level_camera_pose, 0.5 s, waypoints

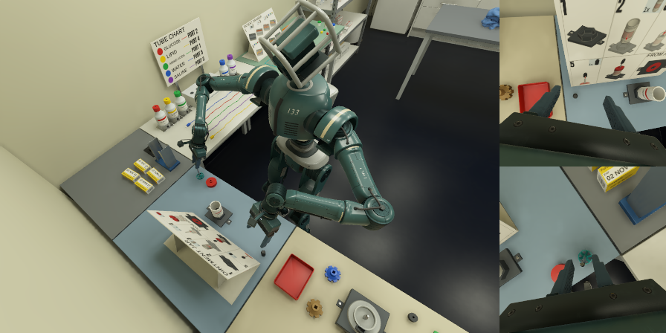R -365 945 785, -31 93 -17, -51 -1 86, 34. L -46 838 343, -36 90 -24, -55 1 84, 80. Base. Camera 1060, -7 78 62, 100 8 0
R409736446469593483449499586034 L489710336464590476445501584080 B500500500

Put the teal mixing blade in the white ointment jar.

R408738446469593482449499586000 L489710336465590476445501583080
